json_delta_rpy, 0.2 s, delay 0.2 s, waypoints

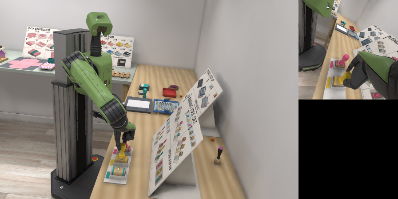R 484 -424 100, -3 0 -100, 4 100 0, 13, tips 13 27 124, 17 64 125, 7 45 70, -11 42 62. Base. Camera 902 -1198 675, -35 85 -39, 90 42 10

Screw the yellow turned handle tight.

{"arm": {"position": {"x": 0.5, "y": 0.3, "z": 0.0}, "rotation": {"roll": 0.1, "pitch": -0.3, "yaw": 0.0}, "grip": 0.20, "thumb": {"thumb_x": 3.2, "thumb_y": -4.9, "thumb_z": 0.0}, "index": {"index_x": -3.0, "index_y": 6.0, "index_z": 0.6}, "middle": {"middle_x": 0.0, "middle_y": 0.0, "middle_z": 0.1}, "ring": {"ring_x": 0.0, "ring_y": 0.0, "ring_z": 0.1}}, "base": {"forward": 0.1, "left": 0.0, "turn_left": 0.0}}
